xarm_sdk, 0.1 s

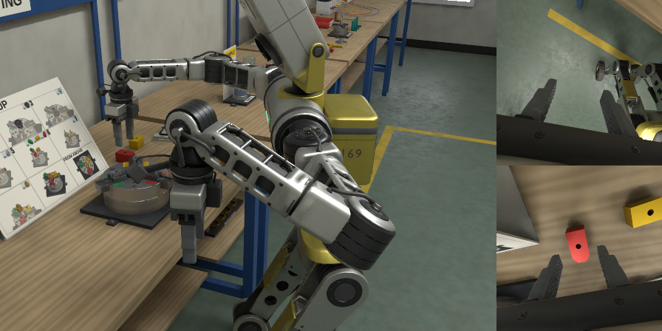R 512 -374 74, 0 0 -100, -39 -92 0, 50. L 260 420 222, 0 0 -100, -13 -99 0, 62. Base. Camera 210 1190 725, -4 -90 -43, -100 4 2
right.set_servo_cartesian([511.8, -374.4, 74.1, 179.9, -0.1, -23.1])
right.set_gripper_position(383)
left.set_servo_cartesian([259.7, 419.6, 221.6, -180.0, -0.1, -7.7])
left.set_gripper_position(476)
base.move(0.0, 0.0, 0.0)

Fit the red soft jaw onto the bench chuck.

right.set_servo_cartesian([512.1, -373.0, 65.1, 179.9, -0.1, -23.1])
right.set_gripper_position(306)
base.move(-0.1, 0.0, 0.0)
